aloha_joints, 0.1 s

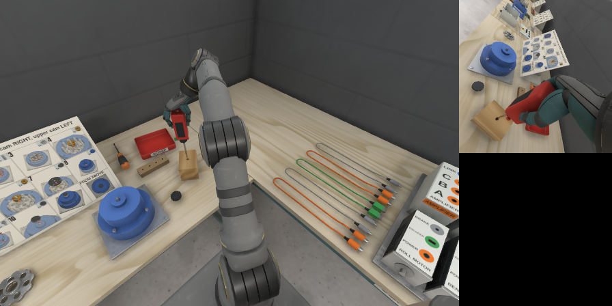R joints 24 34 -8 57 41 89 -91, 529 -140 250, 0 -1 -100, 51 86 -1, 36, tips 16 15 104, 20 63 105, 6 62 105. Torso joints 515. Base. Camera 1 104 669, 52 -47 -71, -67 -75 0
[0.426, 0.599, -0.139, 1.003, 0.716, 1.548, -1.596, 0.44, 0.016, 0.015, 0.104, 0.020, 0.063, 0.105, 0.006, 0.062, 0.105, 0.515, 0.000, 0.000, 0.000]

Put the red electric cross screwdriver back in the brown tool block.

[0.424, 0.597, -0.138, 1.023, 0.715, 1.529, -1.608, 0.26, 0.019, 0.051, 0.091, 0.019, 0.045, 0.100, 0.005, 0.046, 0.099, 0.515, 0.000, 0.000, 0.000]
